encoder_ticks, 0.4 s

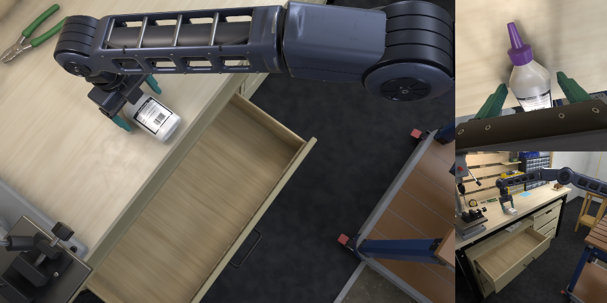R joints -26 72 8 36 1 88 29, 975 399 855, -31 0 -95, 0 -100 0, 90. Camera 664 508 1783, 12 -15 -98, -80 -60 0
1754,2862,2135,2459,2062,3048,2378,90

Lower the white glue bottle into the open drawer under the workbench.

1754,2867,2135,2459,2062,3043,2377,90
